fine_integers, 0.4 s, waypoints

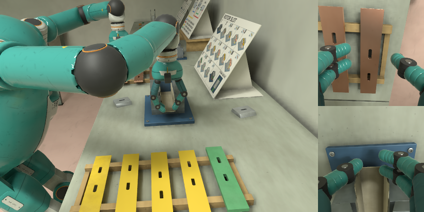R 503 -232 63, 0 1 -100, -97 23 0, 21, tips 0 -20 145, 12 18 147, -12 19 147. L 423 222 92, 0 0 -100, -97 23 0, 53, tips 0 35 146, 12 -34 147, -12 -34 147. Base. Camera 303 -913 401, 22 88 -43, 96 -26 -5
50251,-23191,6315,-19518,24551,56,2098,0,-1969,14548,1151,1823,14673,-1151,1856,14650,42296,22200,9212,19513,-24571,15,5257,0,3536,14569,1151,-3431,14690,-1152,-3431,14690,0,0,0

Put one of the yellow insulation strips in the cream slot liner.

49963,-24325,6517,-19520,24547,60,2100,0,-1922,14612,1152,1860,14684,-1151,1811,14688,42296,22203,9211,19513,-24570,15,5300,0,3567,14573,1152,-3369,14651,-1152,-3370,14651,-2,-8,-5
